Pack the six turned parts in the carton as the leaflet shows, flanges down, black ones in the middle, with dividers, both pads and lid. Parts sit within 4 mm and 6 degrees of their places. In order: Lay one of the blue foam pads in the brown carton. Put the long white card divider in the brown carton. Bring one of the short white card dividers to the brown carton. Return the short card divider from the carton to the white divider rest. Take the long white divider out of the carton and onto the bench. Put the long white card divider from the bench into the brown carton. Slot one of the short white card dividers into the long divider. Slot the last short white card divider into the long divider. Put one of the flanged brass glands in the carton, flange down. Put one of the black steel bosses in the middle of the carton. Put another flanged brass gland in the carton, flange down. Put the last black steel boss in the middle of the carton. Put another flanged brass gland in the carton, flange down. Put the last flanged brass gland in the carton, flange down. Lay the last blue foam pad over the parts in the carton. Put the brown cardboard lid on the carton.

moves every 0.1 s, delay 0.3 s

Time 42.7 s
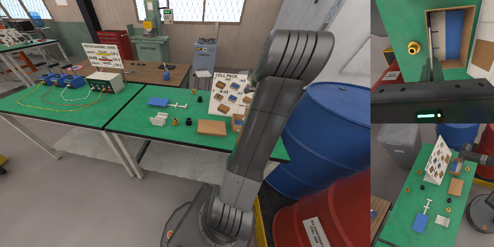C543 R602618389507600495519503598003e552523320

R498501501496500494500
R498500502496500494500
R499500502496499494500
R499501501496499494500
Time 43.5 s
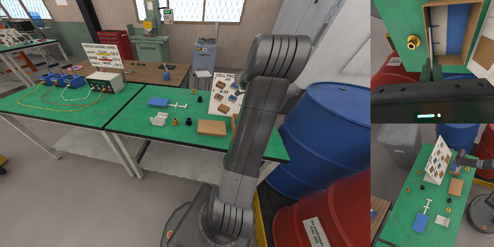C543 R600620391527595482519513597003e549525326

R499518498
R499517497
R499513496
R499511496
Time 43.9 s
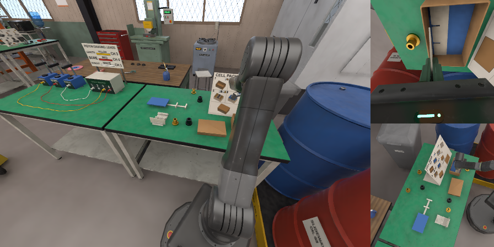C543 R600625391531593481520514597003e548527329

R500510497
R500509497
R500507498
hold
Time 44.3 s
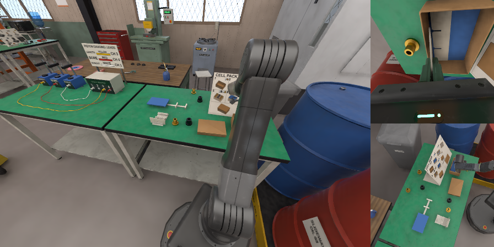C543 R600632390531593481520513597003e549528331

hold
hold
hold
hold
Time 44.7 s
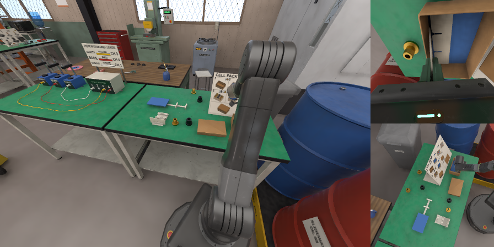C543 R600634389531593481520514597003e549529331

R500500499
R499501499
hold
R500500499
R500501498
hold
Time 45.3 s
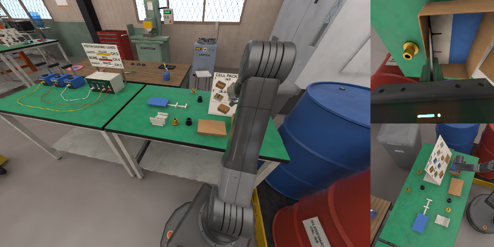C543 R600634390531593481520514597003e549529331

R500500499
R500500499
R500501499
R500501499
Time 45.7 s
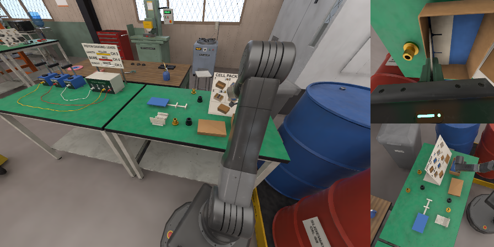C543 R600635389531593481520513597003e549529332

R500502499
hold
R500499499
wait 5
R500499501499500500500
R501499503
R501499506
R501500507
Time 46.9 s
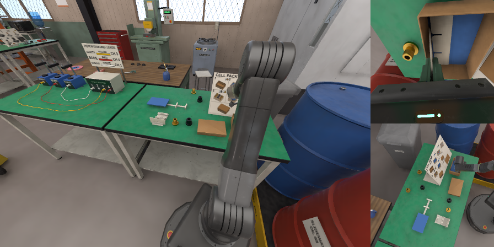C543 R600634390531593480520514597003e549529332

R502500508
R502499507
R502499506
R501499505
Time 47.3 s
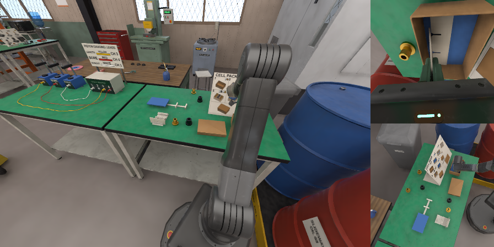C543 R601635393531593480520515597003e550531335

R500500502
hold
hold
R500491498
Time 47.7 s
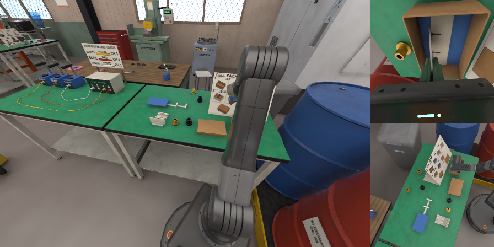C543 R601635396531593480520515597003e550532336

R500481497
R500470497
R498463498
R491461500501499502500
R481465503503498504500
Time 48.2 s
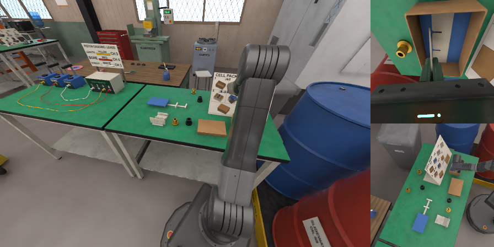C543 R601629395531593480520514597003e549530333

R465480507506497506500
R451494510508496509500
R444500511508496511500
R443500510508496511500
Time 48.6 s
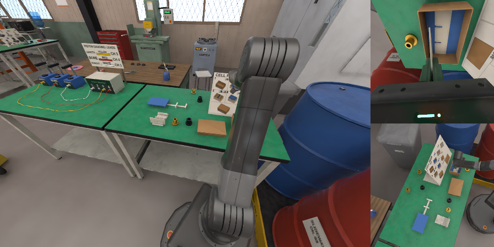C543 R592614397526595486516510598003e545525326

R443500510508496511500
R443500510508496512500
R442500510507496513500
R442499511507496512500
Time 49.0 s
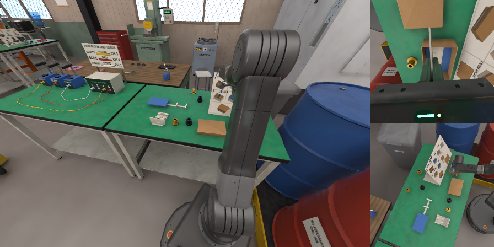C543 R570614401514599497510502600003e538521320

R443499510507497512500
R443499510506498513500
R443499510506498513500
R443499510505498513500
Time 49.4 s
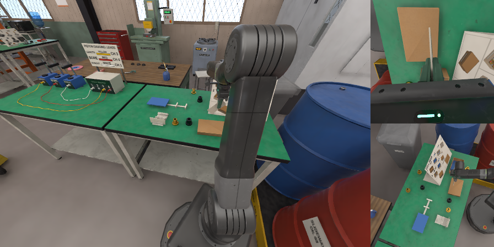C543 R545614407496600508504492600003e533520317

R443499509505498513500
R443499510504498513500
R443499510503499513500
R443500509503500513500
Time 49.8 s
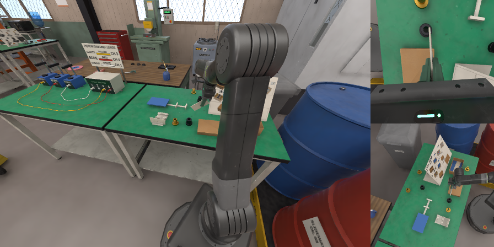C543 R520613411477596515503485599003e529520317

R443502509503500513500
R444505509501500513500
R447512508499501513500
R450520508497502512500
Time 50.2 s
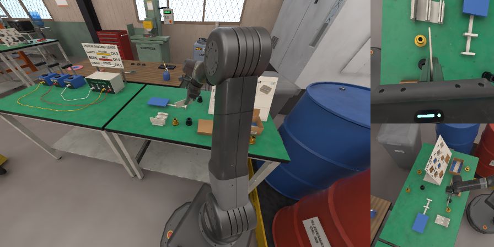C543 R494613415460590519505481598003e523522320

R455529507496503511500
R460536505494504510500
R468540504493505509500
R475540503493506507500
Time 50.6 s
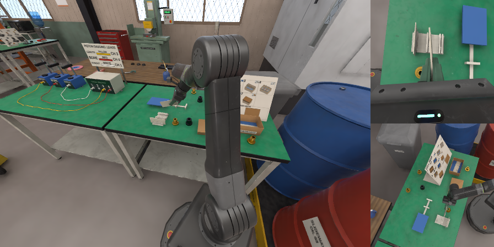C543 R469622419443581517511487599003e516528329

R483531502494505505500
R490519501496503504500
R496509500
hold
